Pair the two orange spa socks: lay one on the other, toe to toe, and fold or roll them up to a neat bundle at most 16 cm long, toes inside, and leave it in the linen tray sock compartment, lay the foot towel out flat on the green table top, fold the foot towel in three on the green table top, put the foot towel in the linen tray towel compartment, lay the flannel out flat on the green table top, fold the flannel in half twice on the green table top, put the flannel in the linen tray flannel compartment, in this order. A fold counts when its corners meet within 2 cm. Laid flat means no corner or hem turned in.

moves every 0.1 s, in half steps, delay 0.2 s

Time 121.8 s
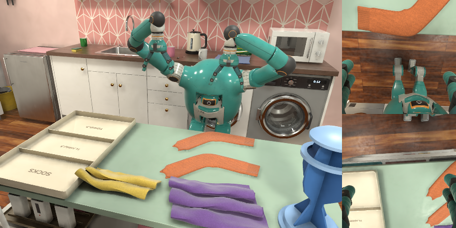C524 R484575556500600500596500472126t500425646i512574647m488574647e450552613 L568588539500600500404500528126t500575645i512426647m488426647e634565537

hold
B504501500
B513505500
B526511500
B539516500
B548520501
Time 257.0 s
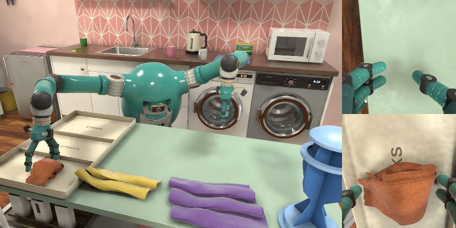C524 R378638447493597475527526593111t500435646i512563647m488563647e361588533 L559611496500600503472503404038t500528645i512473647m488473647e586563564

R493500474
R493500474
R494500475
R494500477
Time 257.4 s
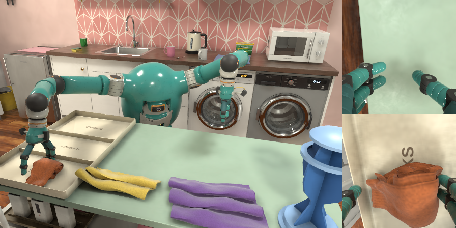C524 R377638442493597476527525593111t500435646i512564647m488564647e364588529 L559611497500600503472503404038t500528645i512473647m488473647e586563564

R494500479
R495500487
R497496501
R503490512
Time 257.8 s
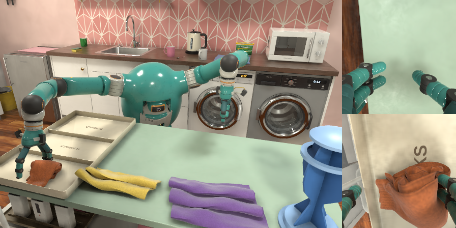C524 R375638437493597476527525593111t500435646i512564647m488564647e368589525 L559611497500600503472503404038t500528645i512473647m488473647e586563564

R506476521
R506466523
R506458519
R506454516
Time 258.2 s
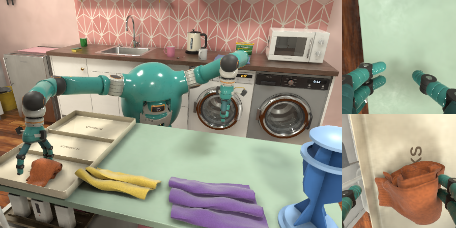C524 R376634440493597475527526593111t500435646i512564647m488564647e366588527 L559611496500600503472503404038t500528645i512473647m488473647e586563564

R507454512
R508456511
R510456512
R512458512
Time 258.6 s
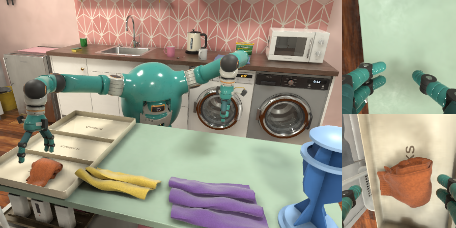C524 R377625443493597475527526593111t500435646i512564647m488564647e365585529 L559611497500600503472503404038t500528645i512473647m488473647e586563564

R512466508
R507476504
R504488502
R502496501
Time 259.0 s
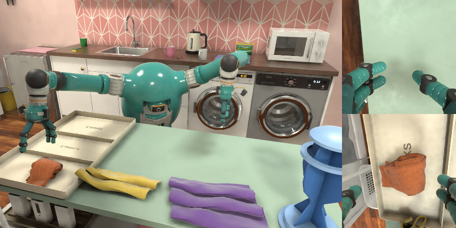C524 R380616446493597475527526593111t500435646i512564647m488564647e366583529 L559611497500600503472503404038t500528645i512473647m488473647e586563564

hold
hold
R495510502500496500500
R488522503500490500500
R479538506500486500500
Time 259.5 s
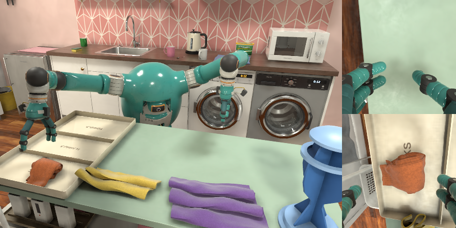C524 R380615446493597475527526593111t500435646i512564647m488564647e366583529 L559611497500600503472503404038t500528645i512473647m488473647e586563564

R477550506500484500500
R482554505500482500500
R490552502500482500500
R496554500
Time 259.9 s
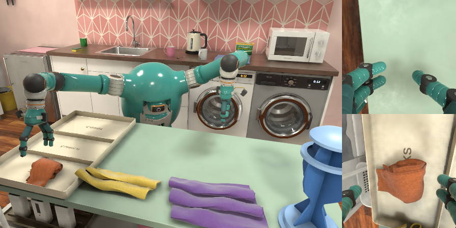C524 R376623447495597475518525595111t500435646i512564647m488564647e363585532 L559611497500600503472503404038t500528645i512473647m488473647e586563564

R496554498
R497546496e497502505
R498534495
R497516492
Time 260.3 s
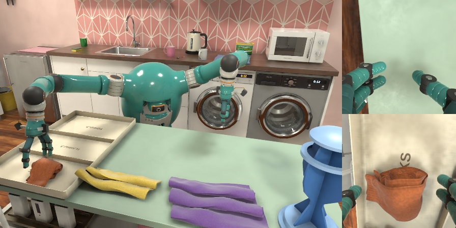C524 R375635447497597475511525596111t500435646i512564647m488564647e360588534 L559611497500600503472503404038t500528645i512473647m488473647e586563564

R497506488
R497502483
R497500479
R499500475
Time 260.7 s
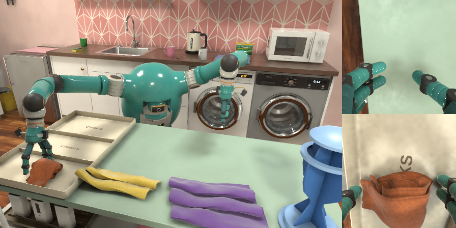C524 R374639445497597475511525596111t500435646i512564647m488564647e361588533 L559611497500600503472503404038t500528645i512473647m488473647e586563564

R499500475
R497500474
R497500474
R499500479
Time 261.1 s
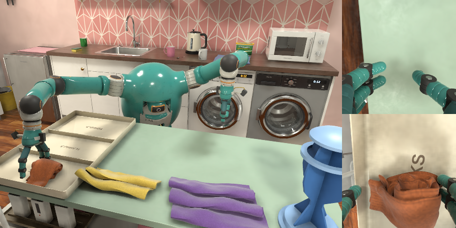C524 R374639440497597475511525596111t500435646i512564647m488564647e365589528 L559611496500600503472503404038t500528645i512473647m488473647e585563564

R500498487
R500494500
R505488513500502500500
R506474523500506500500
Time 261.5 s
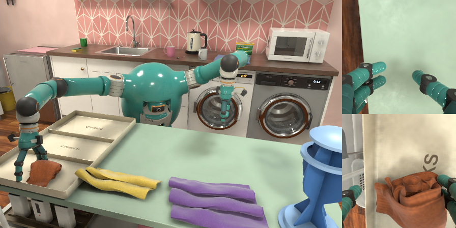C524 R373639436497597475511525596111t500435646i512564647m488564647e369590524 L559611496500600503472503404038t500528645i512473647m488473647e585563564

R507462526502508501500
R509454522503508499500
R509450518504506500500
R510450516504506500500
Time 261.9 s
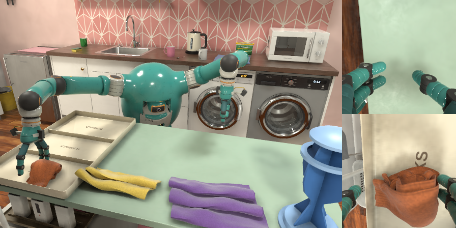C524 R375634440496597475514525596111t500435646i512564647m488564647e366587527 L559611497500600503472503404038t500528645i512473647m488473647e585563564

R514450513503508499500
R518450513503508499500
R522454513504508500500
R521466508
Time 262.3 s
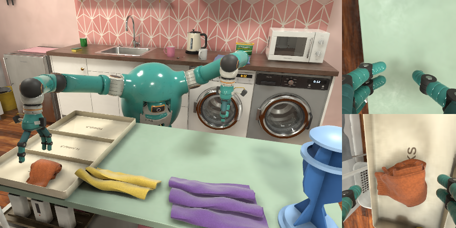C524 R377623443495597478519523595111t500435646i512564647m488564647e367584528 L559611496500600503472503404038t500528645i512473647m488473647e586563564

R516478503502504501500
R508488502
hold
hold
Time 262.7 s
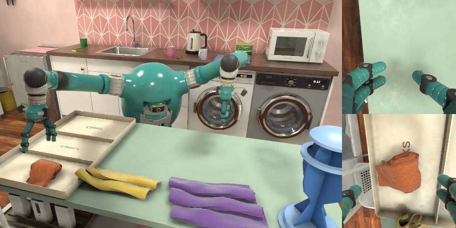C524 R381616445494598480523521595111t500435646i512564647m488564647e369582527 L559611497500600503472503404038t500528645i512473647m488473647e585563564

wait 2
B501503498
B501506496
B502509494
B503512493
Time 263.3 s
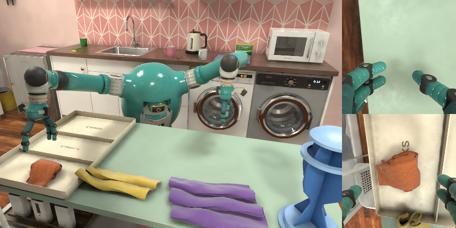C524 R381615446494598480524521595111t500435646i512564647m488564647e370582527 L559611496500600503472503404038t500528645i512473647m488473647e586563563

B504514491
B504517489
B504520487
B505523486
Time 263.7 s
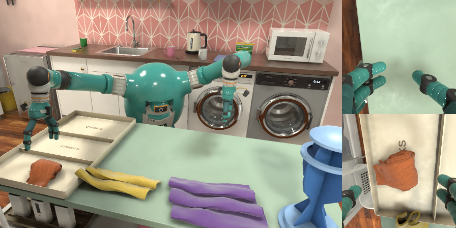C524 R382615447494598480526521594111t500435646i512564647m488564647e373582529 L561611494500600503469503405038t500528645i512473647m488473647e589563561

B506525484
B507527483
B507529481
B508531480
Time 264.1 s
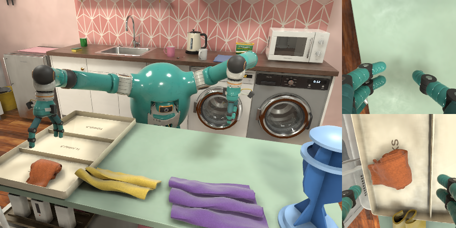C524 R385615452493598480530521593111t500435646i512564647m488564647e379582533 L565611491500600503465503406038t500528645i512473647m488473647e597563556

B508532479
B508534478
B509536477
B509537476
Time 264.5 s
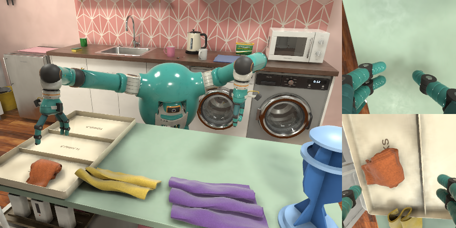C524 R389615457492598481536521591111t500435646i512564647m488564647e387582539 L571611485500600503460503408038t500528645i512473647m488473647e606563548

B509538476
B510539475
B510539475
B510539475
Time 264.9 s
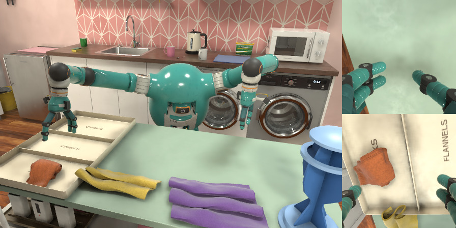C524 R393615463490598482542521588111t500435646i512564647m488564647e398582545 L577611478501600503453503412038t500528645i512473647m488473647e617563539

B510539475
B510539475
B509539475
B509539475
